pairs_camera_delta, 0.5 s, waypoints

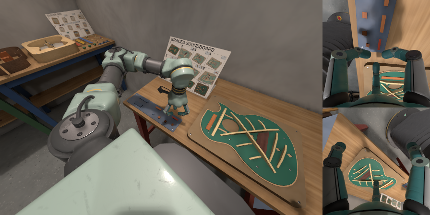R 430 254 191, 0 64 77, -91 -32 27, 142, tips 0 -82 147, 71 41 147, -71 41 147. L 74 26 562, 1 64 77, 1 -77 64, 28, tips 0 22 132, 19 -11 133, -19 -11 133. Base. Head 45 50. Camera 530, 0 -64 -77

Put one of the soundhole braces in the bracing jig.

R: position x=+0 y=+0 z=+0 rotation rx=-0.2 ry=+0.1 rz=+0.1 index index_x=+0 index_y=+0 index_z=+0 | L: position x=-85 y=-48 z=+60 rotation rx=+0.3 ry=+22.4 rz=+26.7 thumb thumb_x=+0 thumb_y=+0 thumb_z=+0 index index_x=+0 index_y=+0 index_z=+0 middle middle_x=+0 middle_y=+0 middle_z=+0 | base forward=+0 left=+0 turn_left=+0.1
